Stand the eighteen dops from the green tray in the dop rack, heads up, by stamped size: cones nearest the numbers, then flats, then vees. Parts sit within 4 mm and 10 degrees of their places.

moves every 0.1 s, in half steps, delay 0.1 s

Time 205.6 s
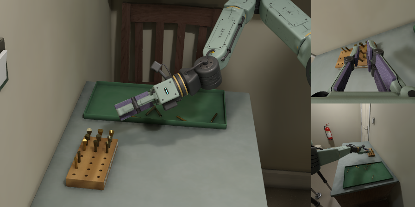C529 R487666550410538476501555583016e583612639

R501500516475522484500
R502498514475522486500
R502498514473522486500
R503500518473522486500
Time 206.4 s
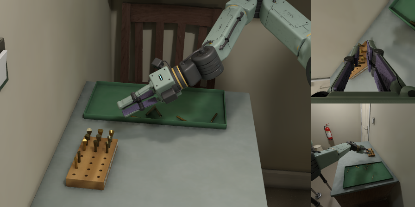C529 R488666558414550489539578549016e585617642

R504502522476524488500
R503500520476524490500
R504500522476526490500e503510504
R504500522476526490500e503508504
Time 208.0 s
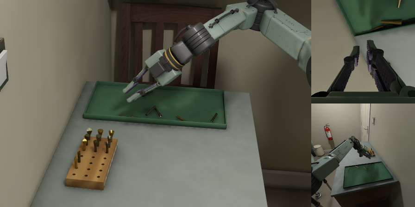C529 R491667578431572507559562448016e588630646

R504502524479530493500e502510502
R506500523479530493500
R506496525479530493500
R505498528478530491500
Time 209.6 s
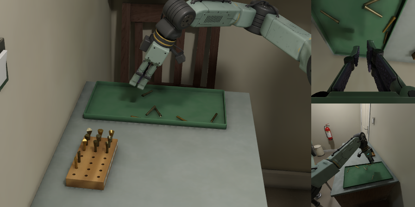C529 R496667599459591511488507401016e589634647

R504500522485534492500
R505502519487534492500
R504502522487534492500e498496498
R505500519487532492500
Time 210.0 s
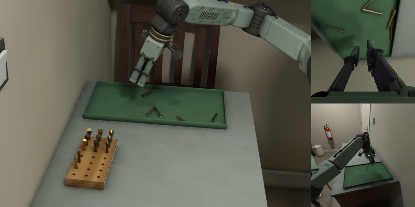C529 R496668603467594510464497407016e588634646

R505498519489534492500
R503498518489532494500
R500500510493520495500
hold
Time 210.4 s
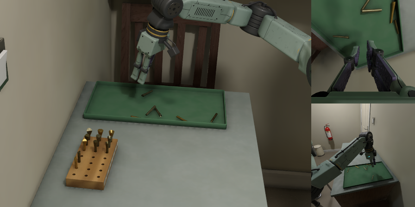C529 R497668607474596508443492418016e587635646

hold
hold
R502500510496514499500
R503502516491530495500
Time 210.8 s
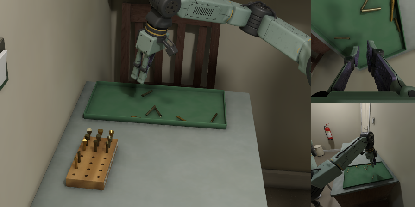C529 R497668607475597508441492419016e587635646

R505502519490536491500e498494498
R505502515490534491500e495490497
R505504515490534491500e493494497
R503506516493534493500e498482498
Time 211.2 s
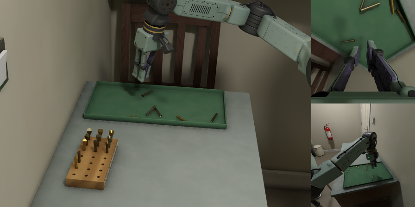C529 R498668611483598507422490438016e586634645

R505504515493536493500e504468499
R507504515493538493500e502478498
R502502514495536493500
R502504512495536493500
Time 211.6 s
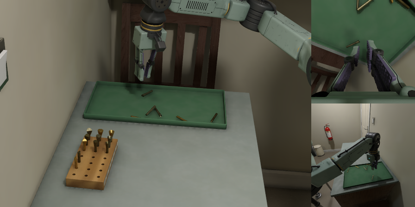C529 R499669615490599505408492462016e586629645

R502504512495536493500
R502506512495536493500e495480497
R500508510497536492500e497466494
R502508510497536492500e497476494
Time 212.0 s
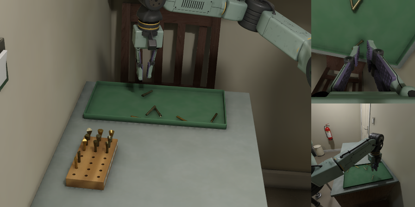C529 R499670617496600503401497488016e585626644

R502510510497536494500e495496497
R500510510499536496500e496500499
R501512506500536498500
R503512504500536500500
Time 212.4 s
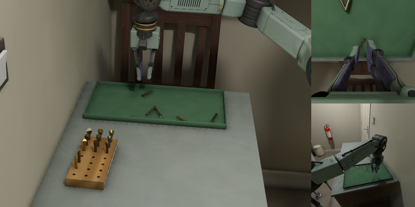C529 R499672619501600502401501516016e584625643

R503512504500536500500
R503510504502536502500
R502512502502538502500
R502514502500538500500e504500501
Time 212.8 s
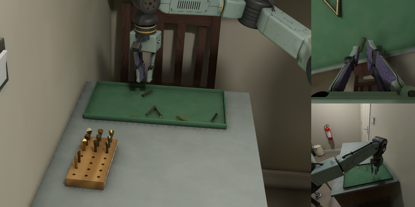C529 R500675620501600502409500542016e585627644

R500520502500534500500e504500501
R500526502500530502500
R500534500500518502500
R498538500
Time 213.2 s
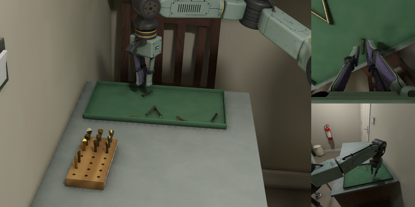C529 R500680620501600502422500563016e586628645

R498524500
hold
R500500500500500500500
hold
R500502500
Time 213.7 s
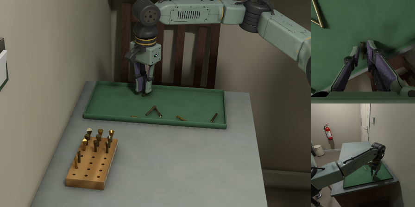C529 R500684620501600502423500564016e585630645

R500510498
R500518498
R498518498
R498512500
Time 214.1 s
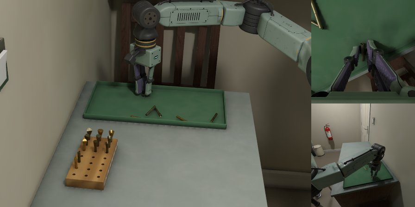C529 R500687620501600502423500564016e585632645

R500506500
hold
hold
R500502502
R502504502
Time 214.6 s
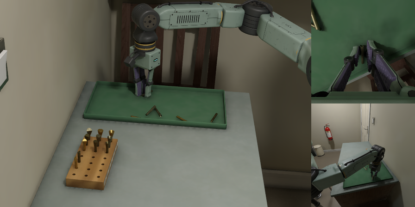C529 R500688620501600502423500564016e585632645

hold
hold
hold
R500502500500500498484
hold
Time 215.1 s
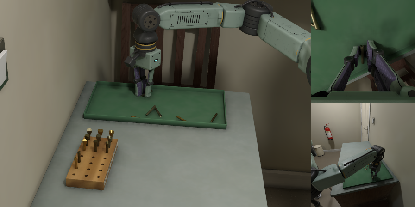C529 R500688620501600502423499564016e585633645

hold
hold
hold
hold
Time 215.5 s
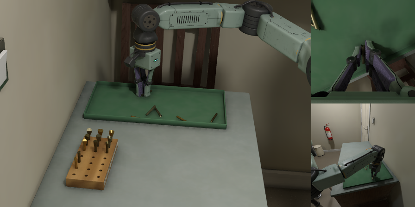C529 R500688620501600502423500564008e585633645

hold
hold
hold
hold
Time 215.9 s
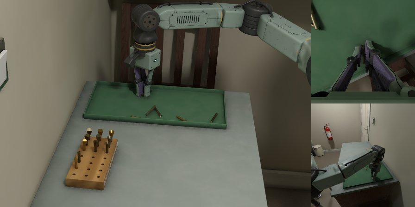C529 R500688620502600502423500564007e585633645

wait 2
R502474500
R502452500500498500500e502470498
R502452500500486500500
R500466502500472500500
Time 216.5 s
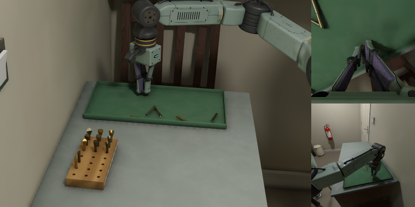C529 R500682620501600502422500562007e585628644

R498478500500466500500
R498480500500464500500
R498484498500462498500
R500486498500462498500e495490497
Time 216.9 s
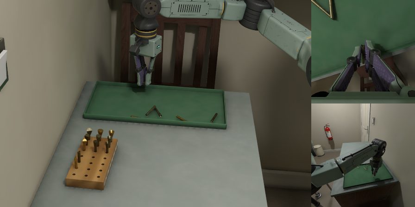C529 R500677620501600502408500540007e585627644

R499486496500464498500
R499486494500464500500
R497488492498464500500
R497488492498464500500
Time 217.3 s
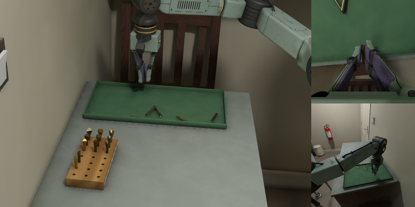C529 R500674619501600502401501513007e584626644

R496488490500464498500
R496488490500462498500e491492493
R496490488500462500500e493490495
R496492487500462500500
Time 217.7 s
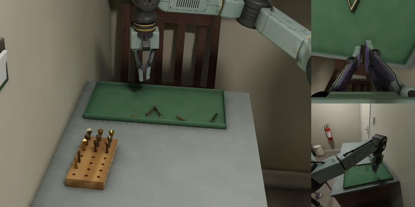C529 R499671617502600502401502485007e583625643

R495494483500464500500
R493494481500464498500
R493494483500464498500
R496494487500462500500
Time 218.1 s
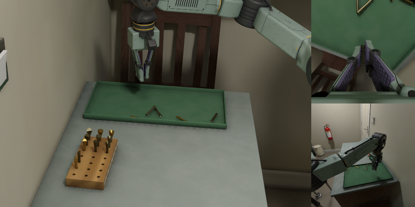C529 R498670613502600502409502459007e580625641

R495496485498462500500e493496495
R495496483498464498500e495480493
R495496481500464500500e494472491
R492496479500464502500e495480493
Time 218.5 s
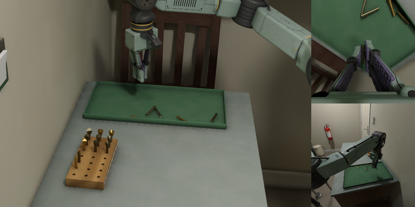C529 R497669610502600502424502435007e579622640

R492498479501462504500
R491498481501464504500
R492498479503464506500
R492498477503466506500
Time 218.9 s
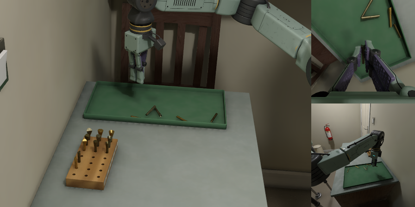C529 R495668605498600502445501417007e578622639

R496500487503480504500
hold
R500500500500498500500
hold
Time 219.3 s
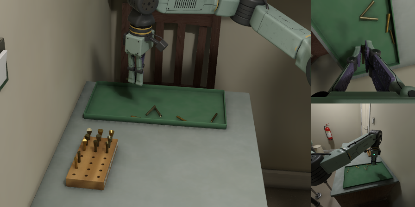C529 R494668603496600504456502410007e577622639

hold
R496500488502486502500
R492500479505470505500e495494495
R490500473505464505500e493494495
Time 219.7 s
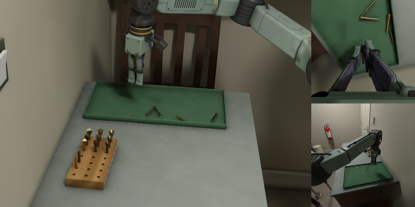C529 R494668601495600504463502407007e576622638

R490500475505464505500e493498495
R490500473505464507500
R490500473507464507500
R490496473507464507500
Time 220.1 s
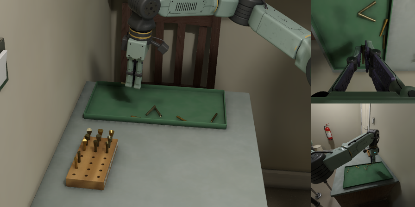C529 R491668596488599506489505401007e575622637

R490498475507464505500
R490500475509464505500
R492500473509464507500e493492493
R492500473509466507500
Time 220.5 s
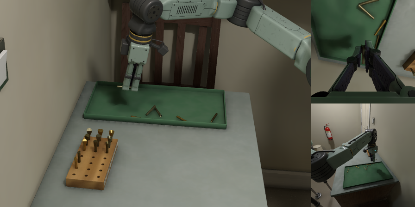C529 R489668590483598509516512402007e573622636

R490498475511466506500
R490500473511466506500
R489500471511464506500
R491500469513466506500
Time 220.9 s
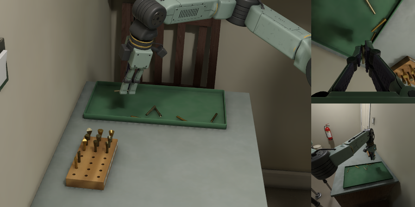C529 R487668584475596511540521411007e571621634

R489500469513466506500e488488488
R489500469513466506500
R491500471515468506500
R491498471515468506500
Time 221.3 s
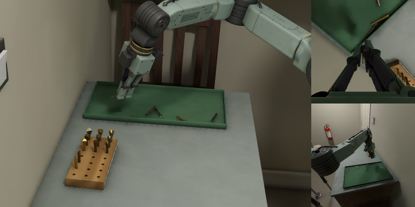C529 R485668578468594514560531426007e568619632

R489498469515466506500
R489500471517468505500
R491500471517468503500
R489498471517468503500e489484484
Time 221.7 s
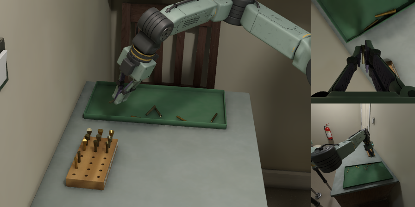C529 R482668571461591517574542448007e565618629

R489498469519468505500
R487498470519468505500
R487500472519470505500
R488500474519470505500
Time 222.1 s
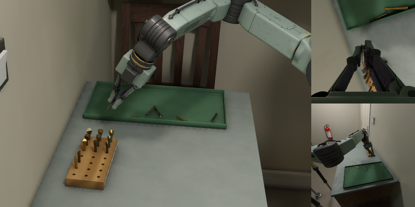C529 R480667565454587519583549473007e563615625

R490500473521470505500
R492500473523470504500
R491500471523470504500e488480478
R492500473523472502500
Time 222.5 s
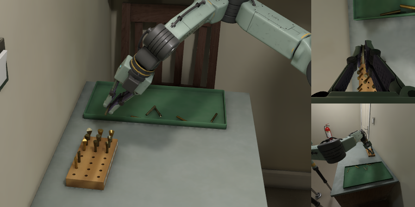C529 R477667559447582522584554501007e560612621

R491498471523472502500
R492498473525472504500
R490498473525472504500e483502481
R490498473525472504500e481516483
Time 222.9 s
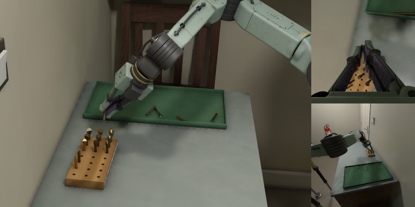C529 R475667553440576524580554528007e557610616

R490500473525474502500e482508479
R492500473527474502500
R490496475529474503500
R490496475529476503500e483508481
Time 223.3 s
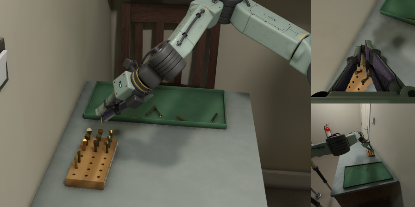C529 R473667548434571526571547553007e553610611

R490498475527476502500e481518483
R492500475527476502500
R492500477529478501500
R494500479529478501500e490494473
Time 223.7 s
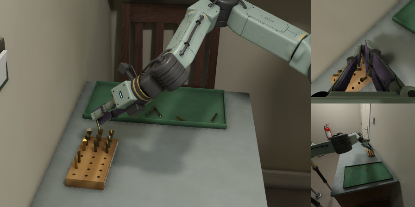C529 R471667542428564528559534573007e550611606

R492500479531478501500e487512480
R493500481531478501500e487510480
R492498479531480501500
R492498477531480501500
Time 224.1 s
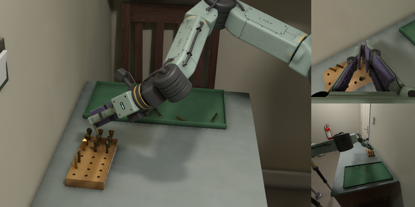C529 R469667538423557530546516588007e547611601

R492498475531482503500e485504470
R488498465523490516500e476528463
R485502456517498530500e471532448
R483506456514500534500
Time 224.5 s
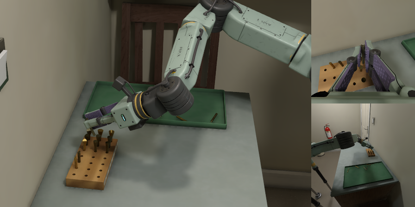C529 R467666531416545532536501593007e543615593

R486510462512500537500
R492518477512500537500
R498528488512500535500
R503530493508498525500
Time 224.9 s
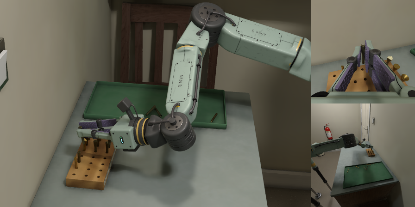C529 R464669525408518536536501593007e538621582

R504526497504500513500
R502520500
R500518500
R500512502
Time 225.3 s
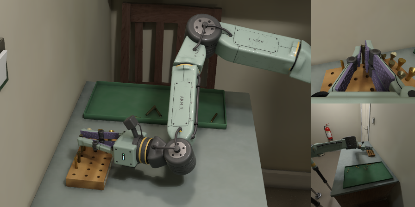C529 R465675524407508536536502593007e537625579

R498508502
hold
R500502500
hold
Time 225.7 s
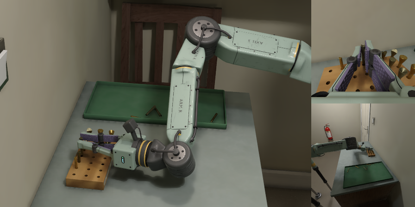C529 R465676524407508536536502593007e537626579

hold
R498504502
R498508502
R498508500
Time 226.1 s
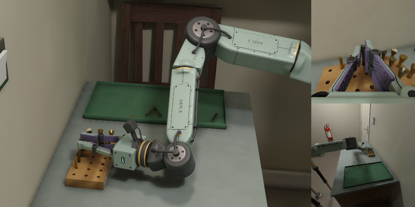C529 R464677524407508536536502593007e537627579

hold
R500500500
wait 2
R498506500
R498510500
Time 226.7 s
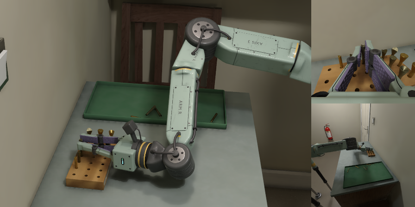C529 R464677524407508536536502593007e537627579

hold
R500502500
hold
hold
R500504500
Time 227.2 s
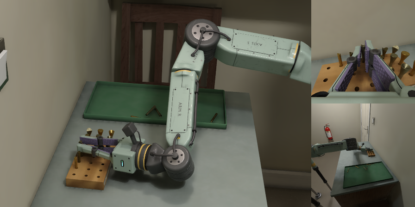C529 R464679524407508536536502593007e537628579

R500510498
hold
hold
R500500500
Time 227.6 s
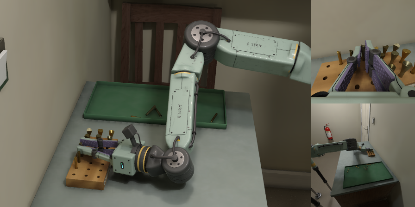C529 R464680524407508536536502593007e536629579

hold
R500500500500500500515
R500500500500500500506
hold
hold
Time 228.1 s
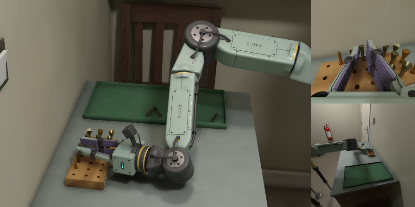C529 R464680524407508536536502593013e536629579

hold
hold
R502500500
R510498496
R519492493e501486496
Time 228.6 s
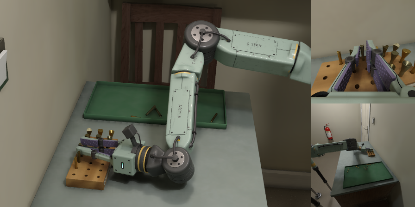C529 R465680524407508536536502593013e536629579

R521476492
R519464495
R512474498
hold
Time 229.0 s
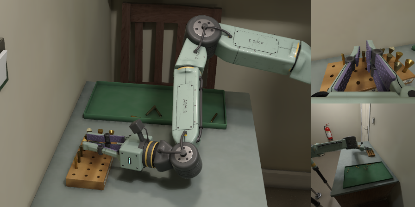C529 R469674523407508536536502593013e537624579

hold
R498500500
R500498500
R500488500497498494500
R502476500492496487500
